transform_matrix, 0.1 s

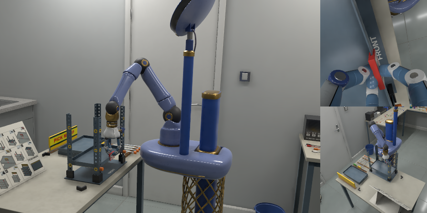R 323 258 111, 1 3 -100, -69 72 1, 2, tips 0 -6 146, 10 10 145, -6 1 145. Base. Camera -501 1840 738, 32 -93 -20, -94 -33 3
matrix: -0.719 -0.694 0.015 0.323 -0.694 0.720 0.029 0.258 -0.031 0.011 -0.999 0.111; gripper: 0.002; thumb: 0.000 -0.006 0.146; index: 0.010 0.010 0.145; middle: -0.006 0.001 0.145
base: 0.000 0.000 0.000

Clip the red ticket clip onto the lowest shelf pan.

matrix: -0.720 -0.694 0.015 0.323 -0.693 0.720 0.030 0.258 -0.031 0.011 -0.999 0.110; gripper: 0.004; thumb: 0.000 0.002 0.142; index: 0.001 0.003 0.140; middle: 0.004 -0.004 0.139
